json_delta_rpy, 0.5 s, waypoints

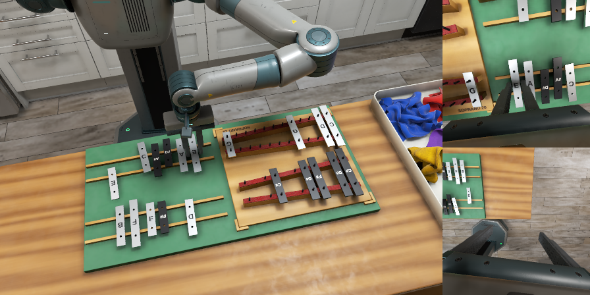R 480 -364 1141, 0 0 -100, 0 -100 0, 128. L 478 187 842, 0 0 -100, 14 -99 0, 27. Base. Camera 1095 259 1727, -57 1 -82, 6 100 -3

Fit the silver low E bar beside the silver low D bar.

{"right": {"position": {"x": -0.2, "y": -0.1, "z": 0.0}}, "left": {"position": {"x": -0.4, "y": -0.1, "z": -1.0}, "rotation": {"roll": -0.1, "pitch": 0.0, "yaw": 0.0}, "grip": 0.00}}
